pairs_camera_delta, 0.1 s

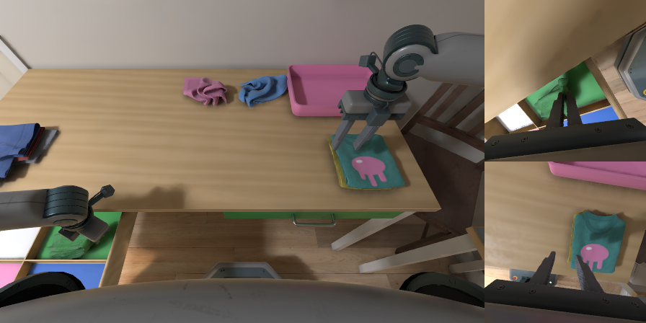R 287 -47 587, 0 54 84, 100 0 0, 50. L -461 225 657, -34 51 79, 85 53 3, 7. Base. Head 0 57. Camera 1366, 0 -54 -84

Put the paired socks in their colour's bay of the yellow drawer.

R: position x=+0 y=+0 z=+0 rotation rx=+0.0 ry=-0.1 rz=+0.1 | L: position x=+9 y=+4 z=+6 rotation rx=+0.0 ry=-1.1 rz=+0.6 grip=-1 | base forward=+0 left=+0 turn_left=+0.0
